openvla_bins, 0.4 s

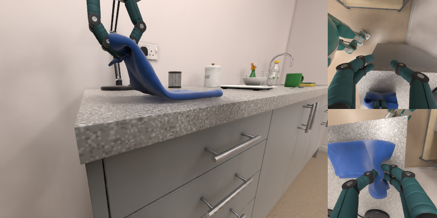R -85 -117 237, 7 96 27, -86 19 -46, 5, tips 0 -17 146, 12 5 147, -12 6 147. L -246 -119 136, 0 98 22, -52 -19 84, 36, tips 0 27 145, 12 -26 146, -12 -26 147. Camera 950, 0 -98 -22

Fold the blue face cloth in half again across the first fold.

128 127 128 128 128 128 0 128 128 128 128 128 128 128 128 128 128 128 128 128 128 128 73 128 128 128 128 128 128 128 128 128
